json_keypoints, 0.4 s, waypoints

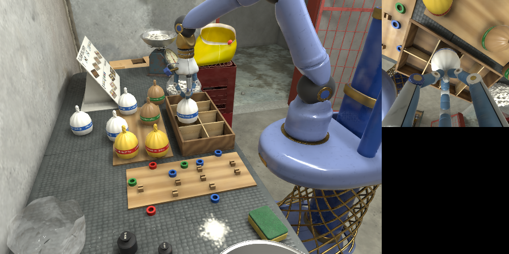R 431 -241 184, 0 0 -100, 2 -100 0, 8, tips 0 -11 146, 11 7 147, -11 6 146. Base. Camera 618 690 632, -18 -83 -53, -98 22 -1
{"arm": {"points": [431.1, -241.6, 304.1, 430.5, -227.0, 184.1, 431.0, -255.3, 184.0], "thumb": [0.0, -10.9, 146.5], "index": [11.4, 6.6, 146.7], "middle": [-10.8, 5.9, 146.0]}, "base": [0.0, 0.0, 0.000]}

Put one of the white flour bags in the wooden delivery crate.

{"arm": {"points": [430.2, -242.1, 263.4, 429.7, -231.7, 143.5, 430.1, -251.7, 143.4], "thumb": [0.0, -1.7, 142.1], "index": [-1.0, -1.0, 139.4], "middle": [0.5, 0.2, 139.7]}, "base": [0.1, 0.1, 0.000]}
